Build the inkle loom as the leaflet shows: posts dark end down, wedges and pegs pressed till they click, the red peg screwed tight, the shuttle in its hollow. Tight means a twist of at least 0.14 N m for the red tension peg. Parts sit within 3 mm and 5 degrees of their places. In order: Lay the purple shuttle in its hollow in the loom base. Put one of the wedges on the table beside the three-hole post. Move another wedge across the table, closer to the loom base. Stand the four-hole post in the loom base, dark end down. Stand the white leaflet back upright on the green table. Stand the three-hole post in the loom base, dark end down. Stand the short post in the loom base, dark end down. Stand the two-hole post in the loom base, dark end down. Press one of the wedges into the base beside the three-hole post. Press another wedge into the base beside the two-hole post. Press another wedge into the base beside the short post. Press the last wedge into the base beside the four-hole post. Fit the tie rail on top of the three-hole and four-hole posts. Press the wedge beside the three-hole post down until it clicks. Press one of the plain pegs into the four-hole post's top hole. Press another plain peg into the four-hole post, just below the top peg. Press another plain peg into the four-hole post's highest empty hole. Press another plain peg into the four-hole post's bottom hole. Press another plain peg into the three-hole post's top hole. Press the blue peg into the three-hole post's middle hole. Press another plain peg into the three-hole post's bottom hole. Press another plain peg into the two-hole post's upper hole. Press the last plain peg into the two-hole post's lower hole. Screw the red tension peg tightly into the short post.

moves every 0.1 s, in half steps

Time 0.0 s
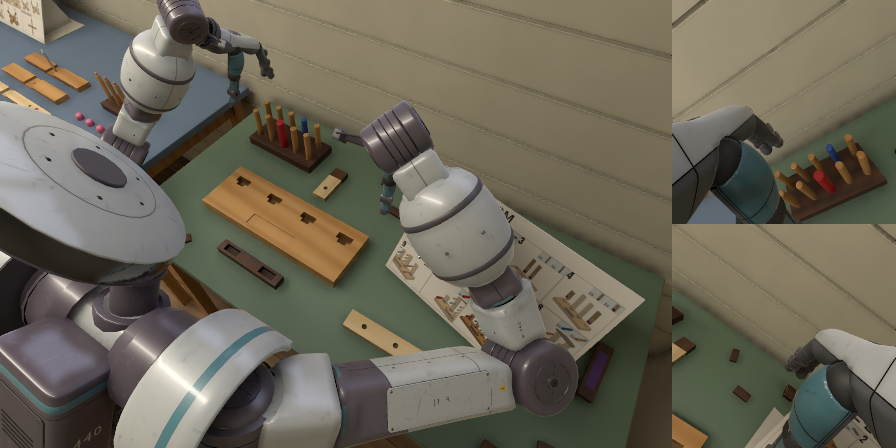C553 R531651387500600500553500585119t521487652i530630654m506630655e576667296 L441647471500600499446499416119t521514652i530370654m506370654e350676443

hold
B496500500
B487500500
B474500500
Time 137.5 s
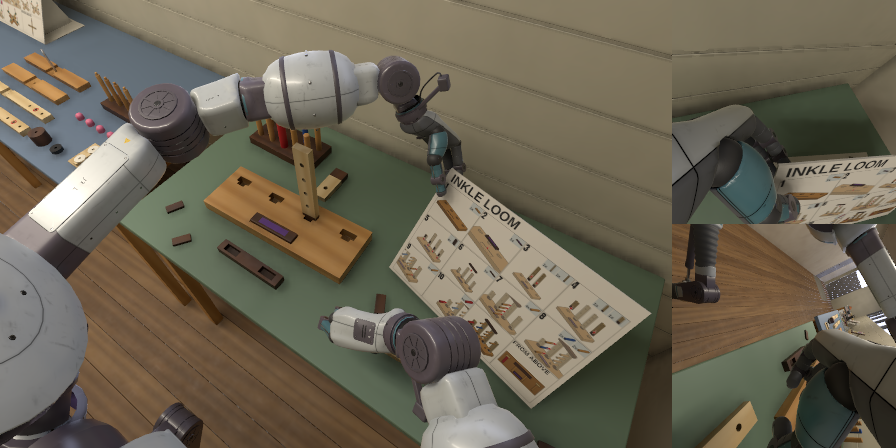C553 R507680321509587549402499521025t524526634i525590635m509555592e548643184 L557657389512562422434447447036t521471653i530415654m505414654e418617397

hold
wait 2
L493490515
L487478533
L480456550
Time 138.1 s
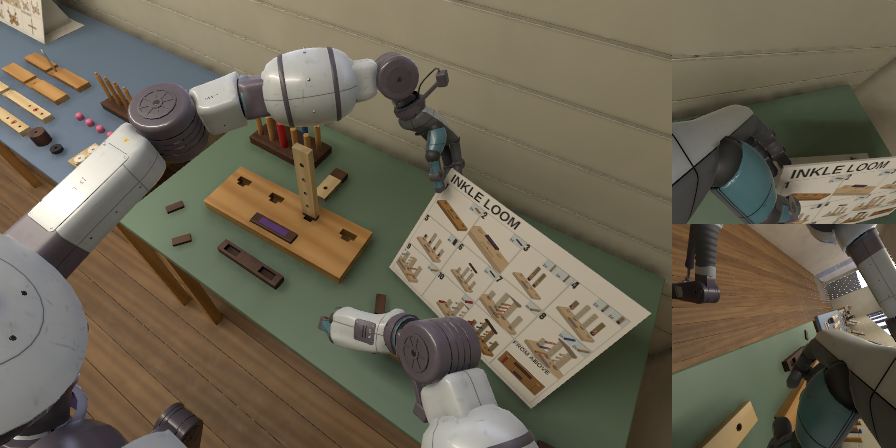C553 R507680321509587549402499521025t524526634i525590635m509555592e548643184 L556656390512562422434447447037t521471653i530414654m505413654e418616397

L478438551
L478414544e498460490
L480402533e505454485
L485392523e513448478
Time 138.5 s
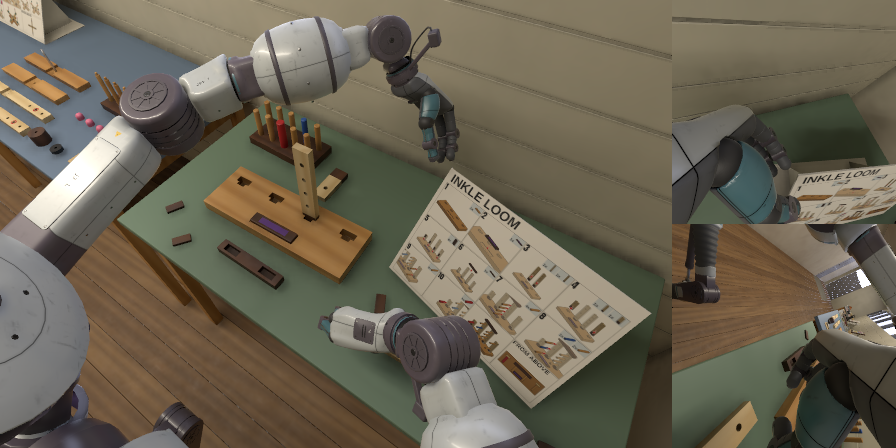C553 R507680321509587549402499521025t524526634i525590635m509555592e548644184 L552640401512562422434447447037t521471653i530414654m505413654e417610396

L489396515e516452475
L497416503e520460473
L505444492
L515480482
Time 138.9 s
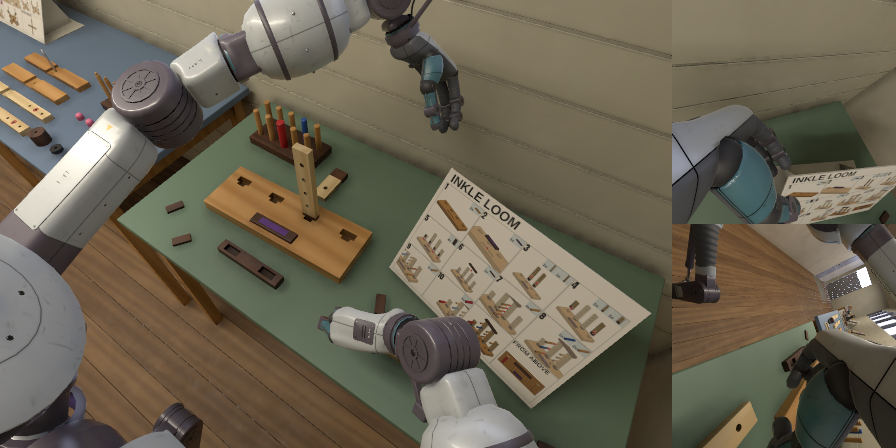C553 R507680321509587549402499521025t524526634i525590635m509555592e548643184 L550623402512562422434447447037t521471653i530414654m505413654e421602391

L516502481
L512510487
L504506494
hold
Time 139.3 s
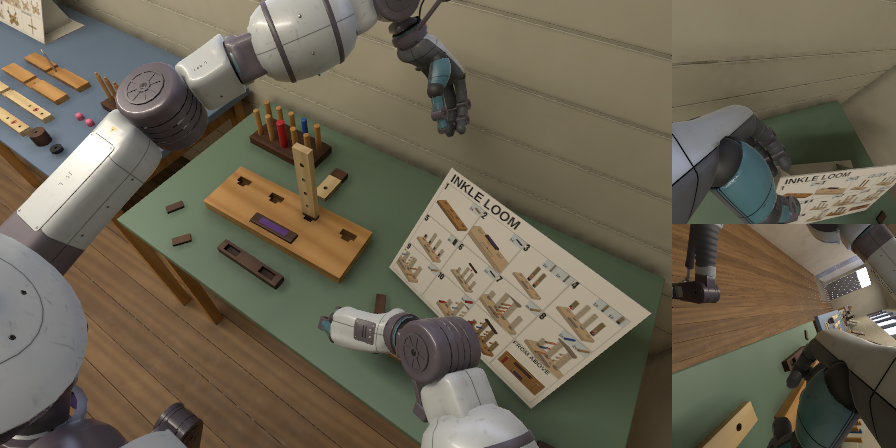C553 R507680321509587549402499521025t524526634i525590635m509555592e548643184 L553623399512562422434447447037t521471653i530414654m505413654e422602390

hold
B499501499
B496505496
B491511492
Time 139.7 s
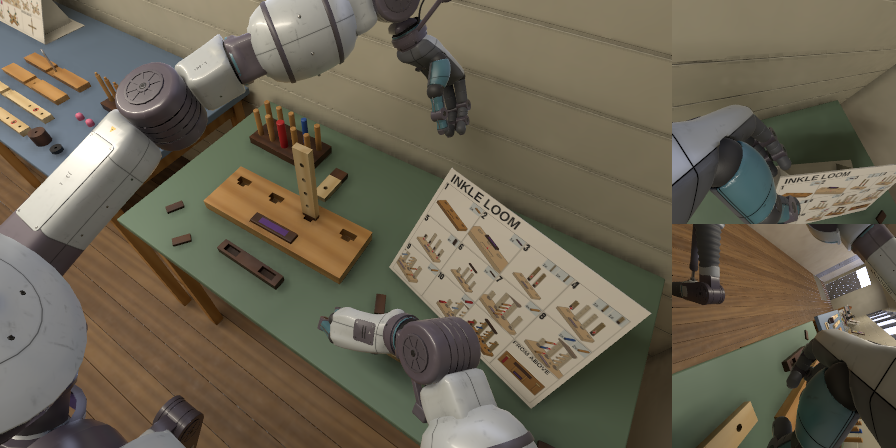C553 R507680321509587549402499521025t524526634i525590635m509555592e547643184 L553623399512562422434447448037t521471653i530414654m505413654e422602390

B486518487
B481524483
B478529479
B475533476
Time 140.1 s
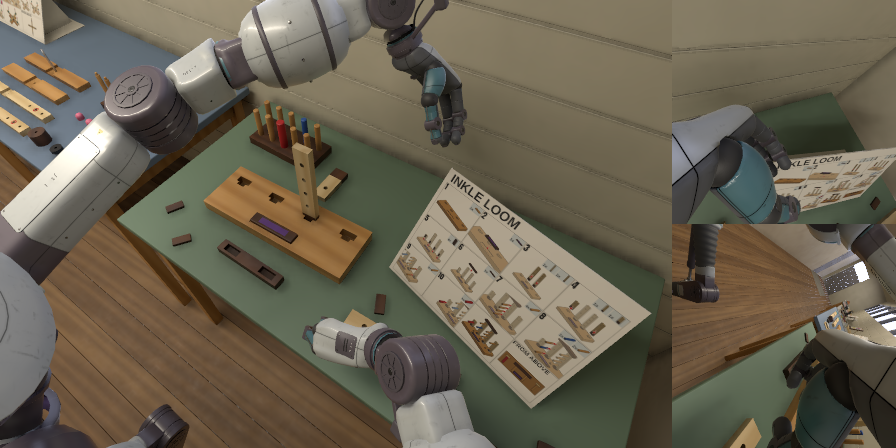C553 R499680315511587548403499525025t524526634i525590635m509555592e533643176 L548623390508562422431447451037t521471653i530414654m505413654e417602388

B472536473
B470538472
B470539471
B470540471
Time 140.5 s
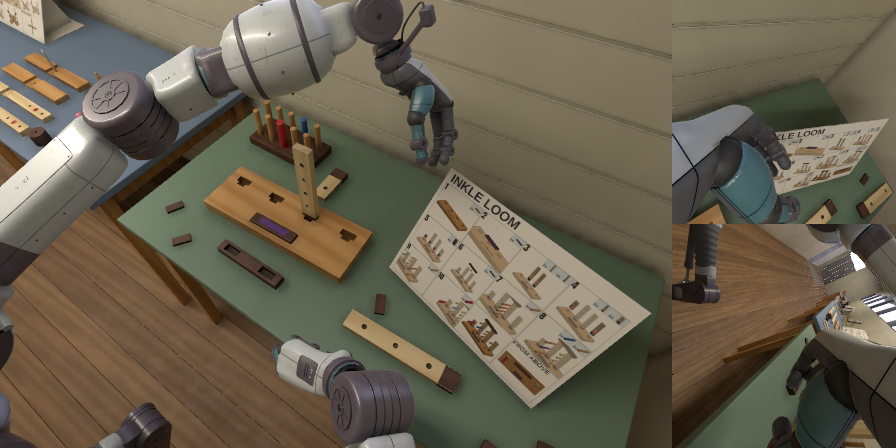C553 R487680306515587547405499532025t524526634i525590635m509555592e508643164 L541623379503562421428447455037t521471653i530414654m505413654e409602384

B470539472
B472537474
B474533476
B478529478
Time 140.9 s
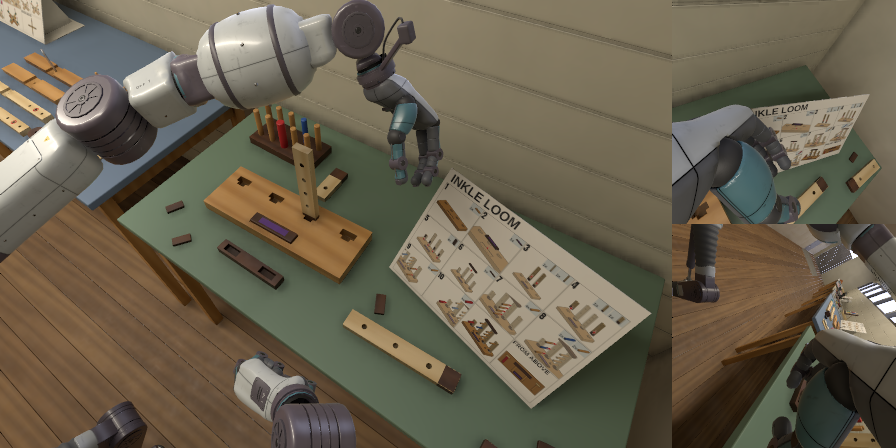C553 R470680297519587546408499540025t524526634i525590635m509555592e483643155 L530623365496562422425447461037t521471653i530414654m505413654e401602382

B481524482
B485519486
B490513491
B495506495
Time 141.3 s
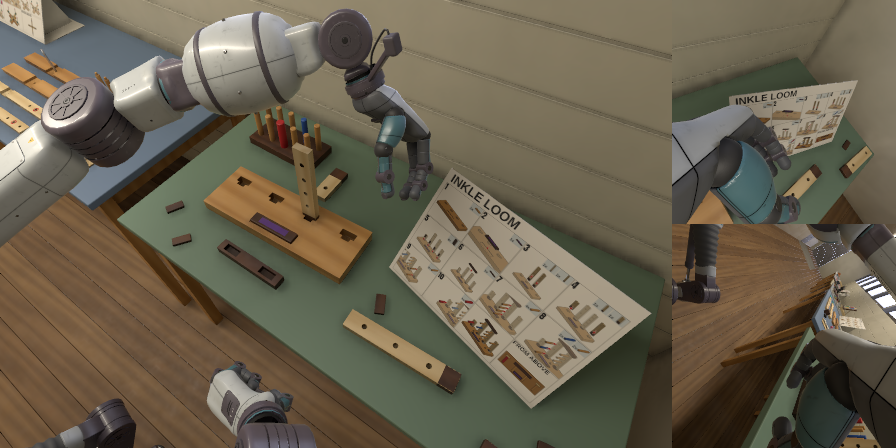C553 R462680293521587545410499544025t524526634i525590635m509555592e469643150 L524623358493562422423447465037t521471653i530414654m505413654e396602381

hold
hold
hold
hold
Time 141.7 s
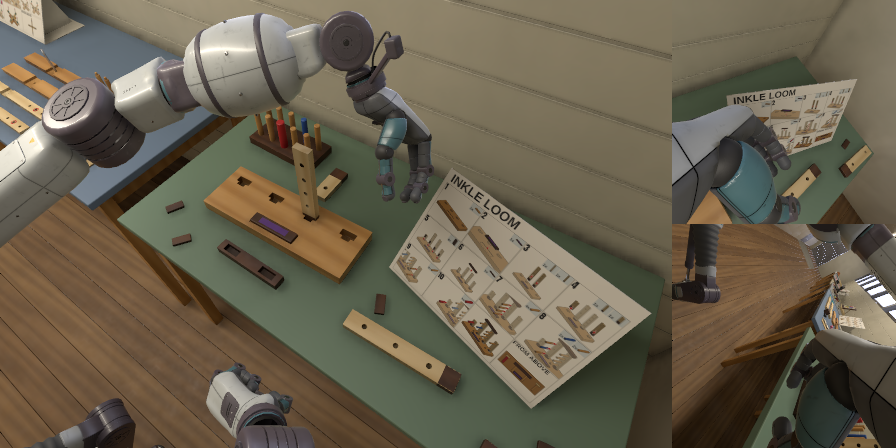C553 R462680293521587545410499544025t524526634i525590635m509555592e468643150 L525623357493562422423447465037t521471653i530414654m505413654e396602381

hold
Ri500501501
Rt501496506i499506508
Rt500484516i497520517
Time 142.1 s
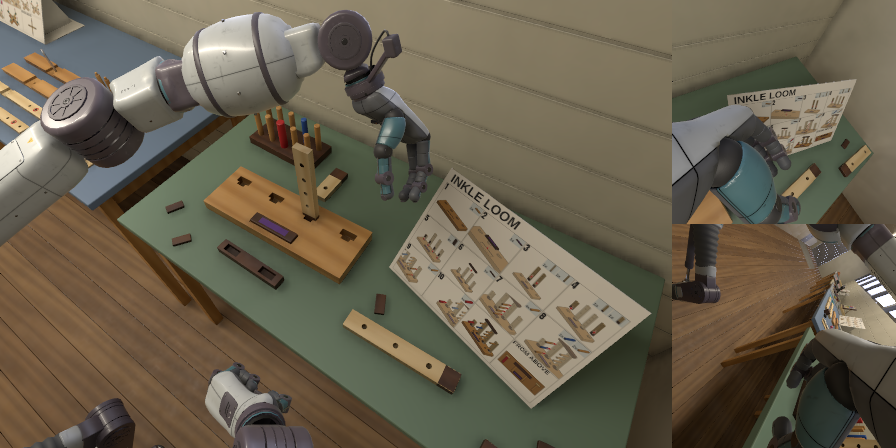C553 R462680293521587545410499544026t524526635i524592638m509555592e468643150 L525623357493562422423447465037t521471653i530414654m505413654e396602381

Rt499470519i497532517
Rt499467512i499528509
Rt499475503i500519500
Rt498488499
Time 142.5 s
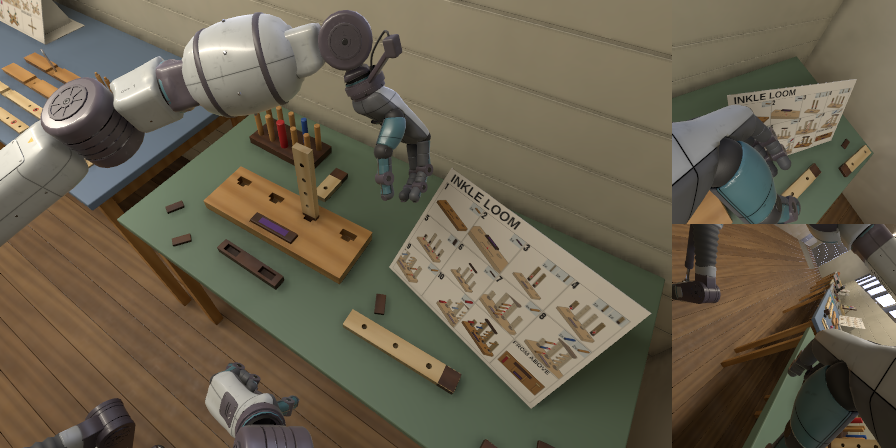C553 R462680293521587545410499544077t523491653i522624655m509555592e468643150 L524623357493562422423447465037t521471653i530414654m505413654e396602381

Rt498495499
hold
hold
L480498499
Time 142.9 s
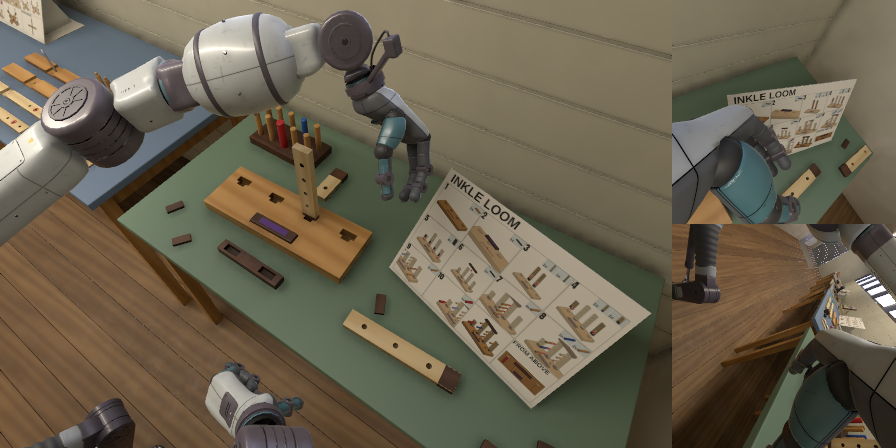C553 R462680293521587545410499544084t521487652i522629653m509555592e468643150 L524623357493562422423447465037t521471653i530414654m505413654e396602381

L457498499
L428494501
L411490501e408484579
L396490501e398484581
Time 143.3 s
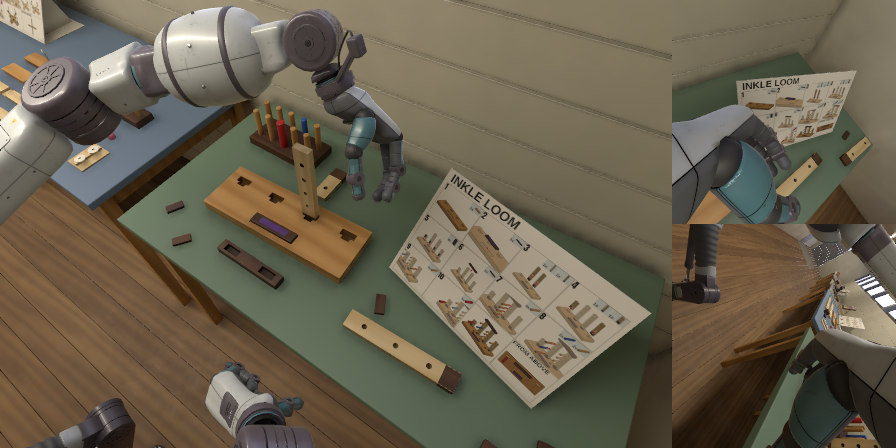C553 R462680293521587545410499544084t521487652i522629653m509555592e468643150 L510622357493562422423447464037t521471653i530414654m505413654e383600393

L389492499e394488576
L387492500e393490568
L385490500e394490559
L385490500e396492552
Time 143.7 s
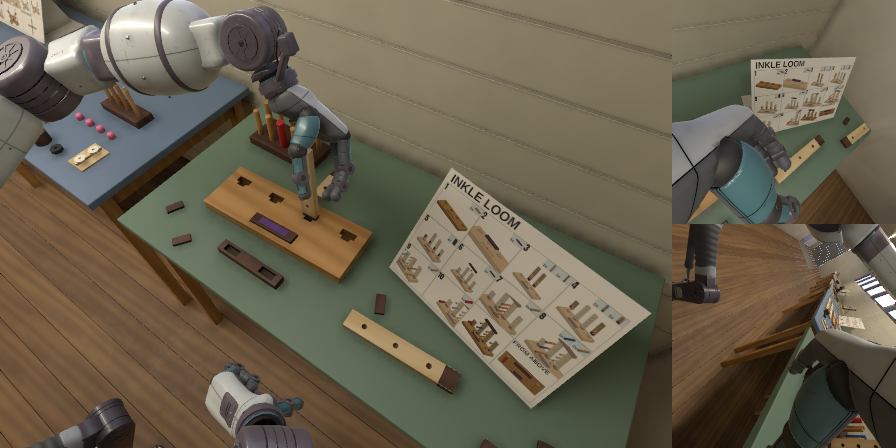C553 R462680293521587545410499544084t521487652i522629653m509555592e468643150 L490621357494562422423447464037t521471653i530414654m505413654e361598407

L385492500e395494546
L385492500
L385494500
L387490500
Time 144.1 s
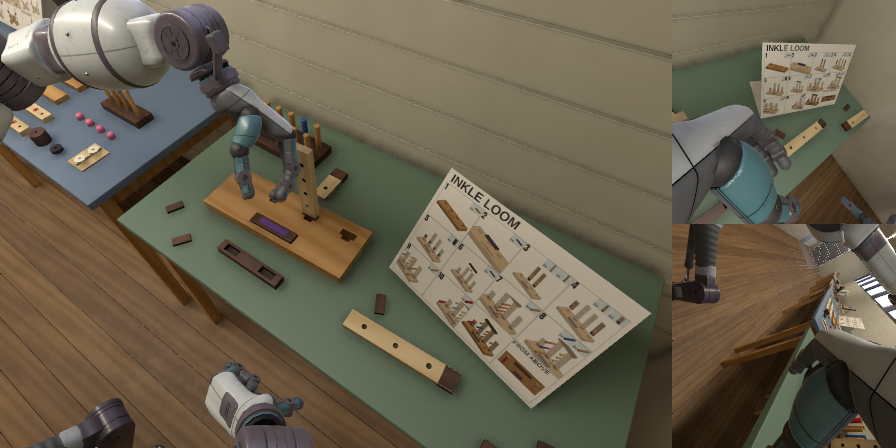C553 R462680293521587545410499544084t521487652i522629653m509555592e468643150 L465619356494562422423447464037t521471653i530414654m505413654e340598416

L387490500e400502525
L387492500e396500520
L385492500
L384492499e406528518
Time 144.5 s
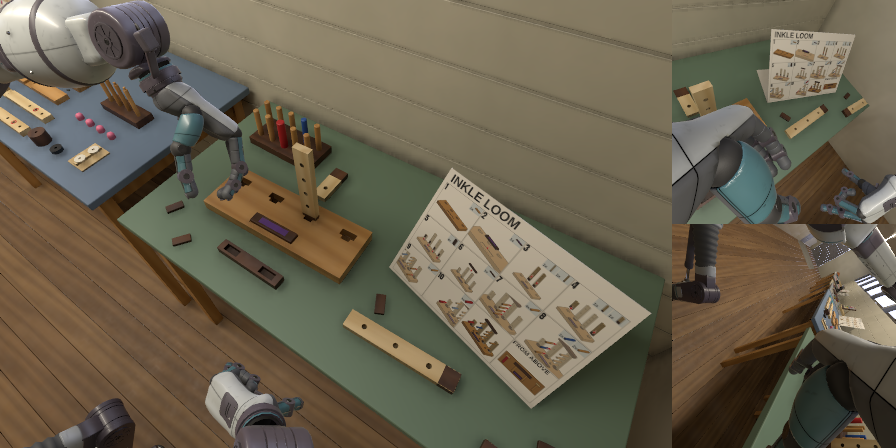C553 R462680293521587545410499544084t521487652i522629653m509555592e468643150 L442617356494562422423447464037t521471653i530414654m505413654e319598420

L385492500e408540517
L387494500
L387490500
L386490498
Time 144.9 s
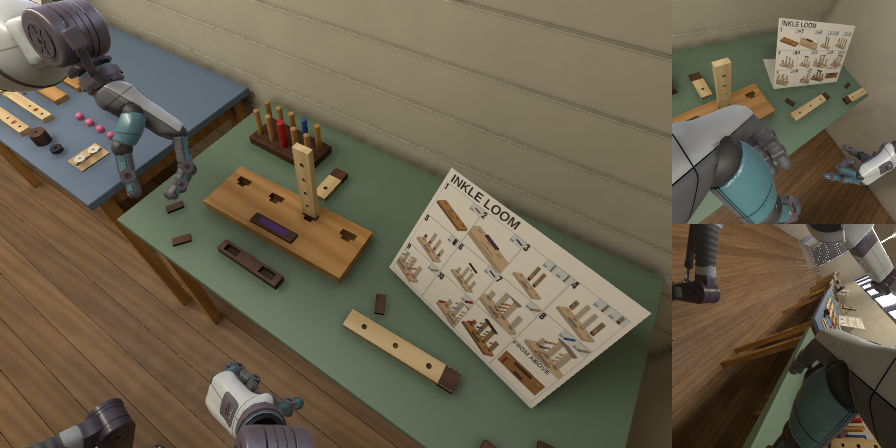C553 R462680293521587545410499544084t521487652i522629653m509555592e468643150 L419616356494562422423447464037t521471653i530414654m505413654e299605423

L391492500e415538500
L404494502e426536498
L422496502
L442496500
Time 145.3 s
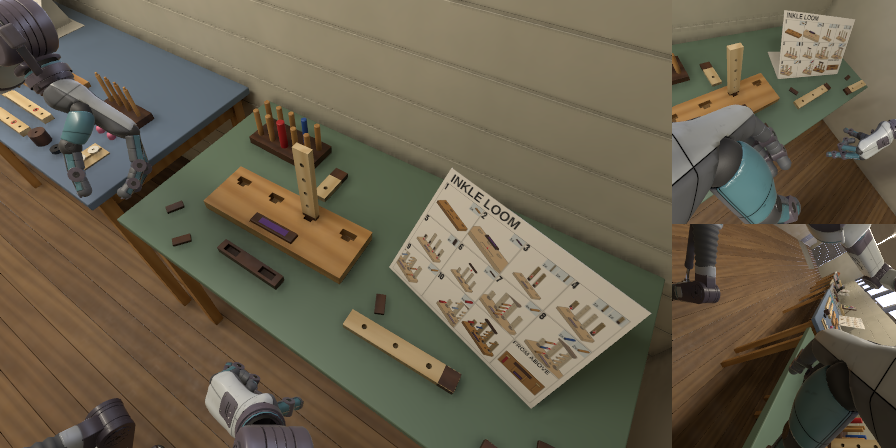C553 R462680293521587545410499544084t521487652i522629653m509555592e468643150 L401615356494562422423447464037t521471653i530414654m505413654e283612422

L460496500
L478498500
hold
hold
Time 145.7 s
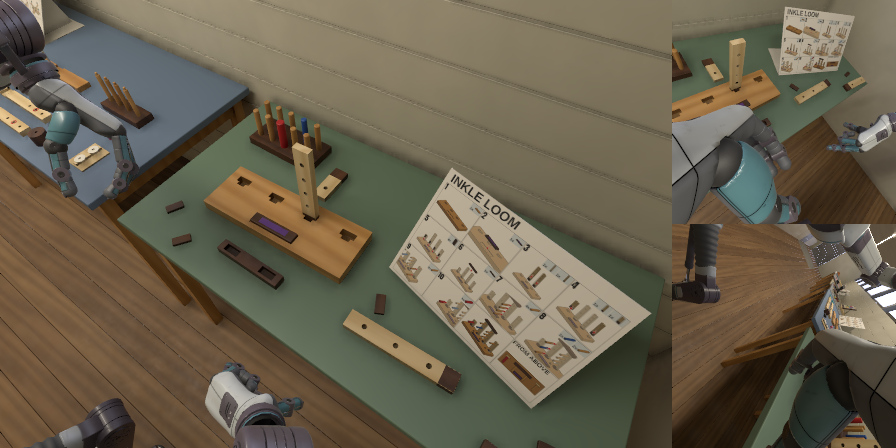C553 R462680293521587545410499544084t521487652i522629653m509555592e468643150 L397614355493562422423447465037t521471653i530414654m505413654e278613421

hold
hold
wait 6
R504482511499506503500t500505501i500499500
R509464524498512507500t500508501i500496501
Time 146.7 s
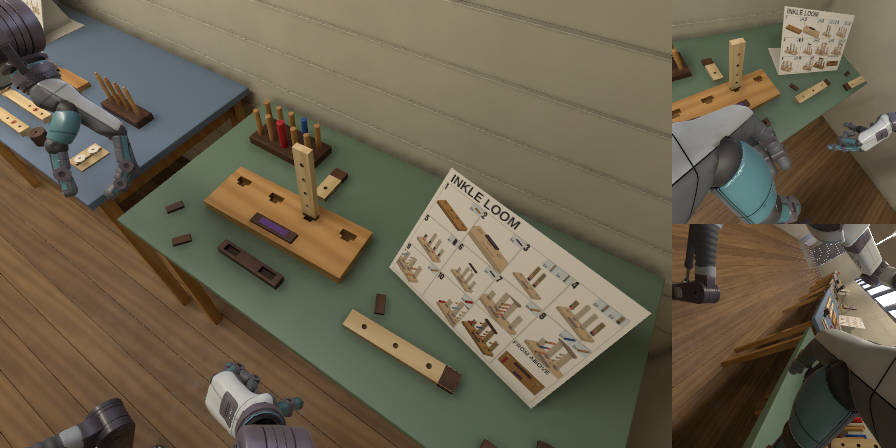C553 R462679293521587545411498545083t521487652i522628653m509555592e469644151 L397614355493562422423446465037t521471653i530414654m505413654e279613421

R515440539496520512500t500511501i500493501
R519428551495524515500t500511500i500493500
R522412558495528515500t500511500i500493499
R524406564496532517500t500511500i500494499e549498580
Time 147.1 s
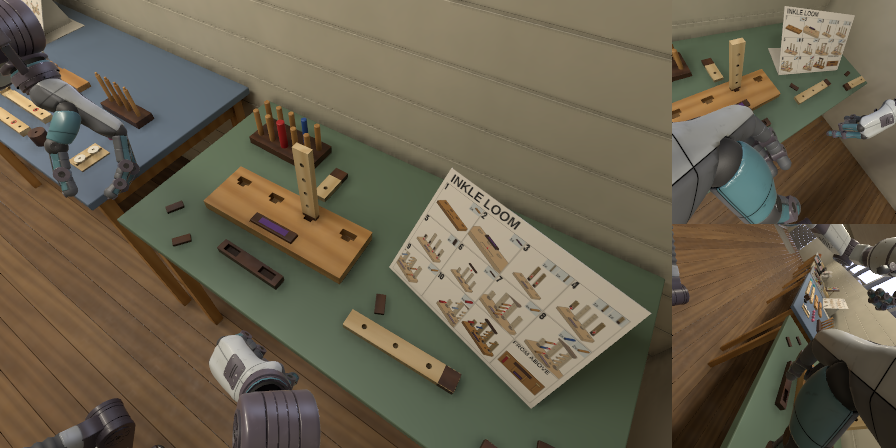C553 R465665302519590539419492558063t522501653i522616656m509555592e477647162 L397614356493562422423446465037t521471653i530414654m505413654e279613421

R524402564496534517500t500511500i500494499
R522404564496534518500t500511500i500492500
R523404566496534518500t500510500i500490500
R524408570496534518500t500503500i500489500e539472592
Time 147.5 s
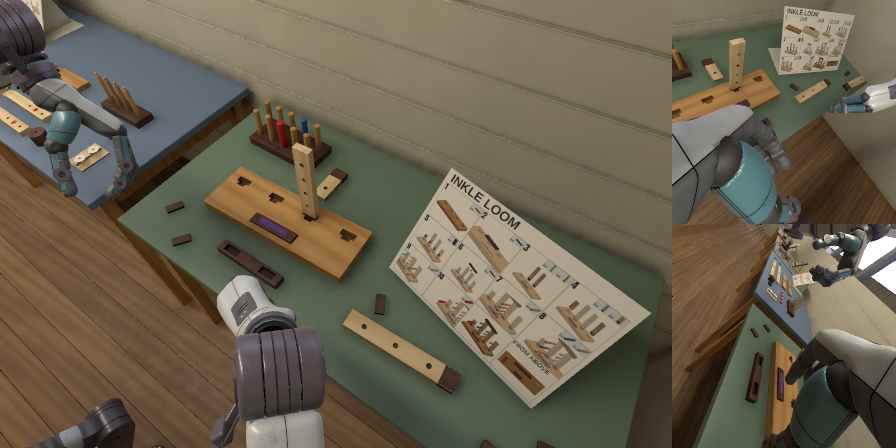C553 R470646315515594531437485576046t522514653i522606655m509555592e486644179 L397614355493562422423446465037t521471653i530414654m505413654e279613421

R524412574497534516500t500503500i500496500e534464592
R521416580499536515500t500502500i500496500e529460589
R521422584499536515500i500497500e526458591
R520428588501538515500t501511499i501488499m500500498
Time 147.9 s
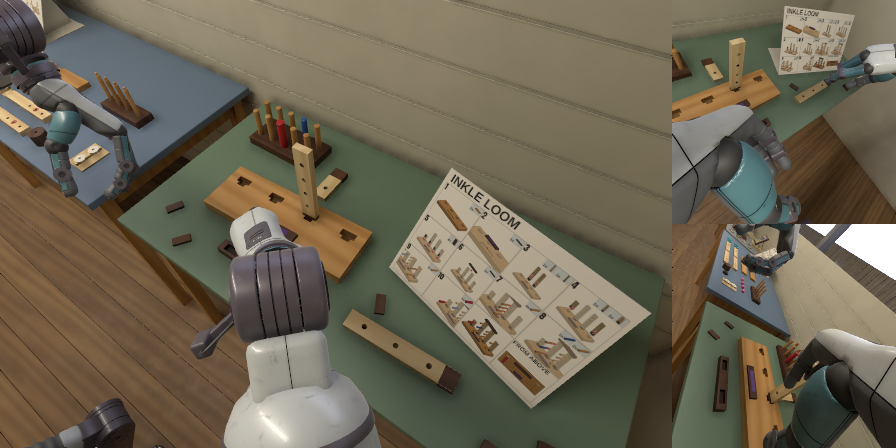C553 R474629331510596525459481589039t522517653i522600655m509555592e492637198 L397614355492562422423446465037t521471653i530414654m505413654e279613421

R522438592502538512500t500501500i500499500m500500501
R521444595506538511500m500500501
R518450600506538511500i499505500
R516456601508540510500
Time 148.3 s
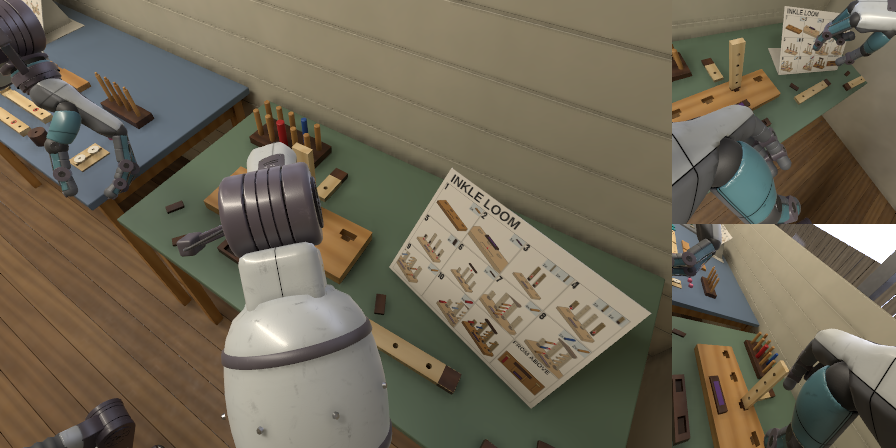C553 R478617350507597524485477596037t522519653i522598655m509555593e495629217 L397614356492562422423446465037t521471653i530414654m505413654e279613421

R515464603507540508500e500460579
R515470603509540507500e496462581
R514476606510540505500e493464584
R512484607510540505500e490472587 L500500500
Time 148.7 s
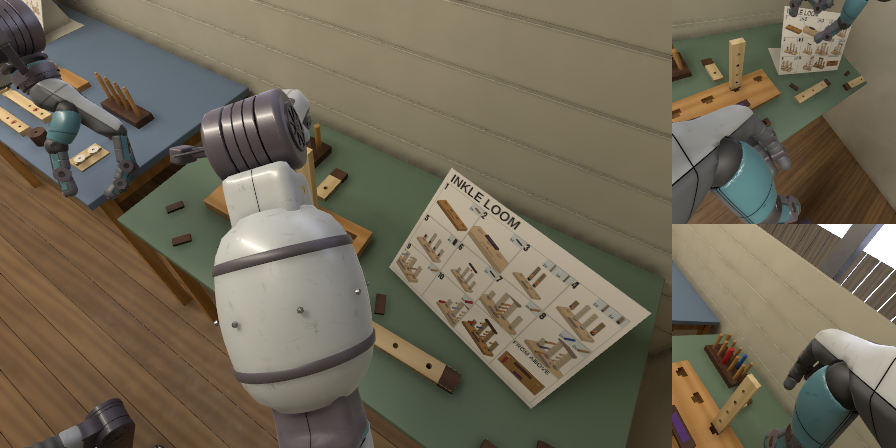C553 R481610370507596526514473595037t522518653i521598654m509555593e494621234 L397614355492562422423446465037t521471653i530414654m505413654e279613421

R513488608510540503500e486472588
R510488607510540503500e481468592
R510494607510540503500e478476594
R510494605511540502500e473476593
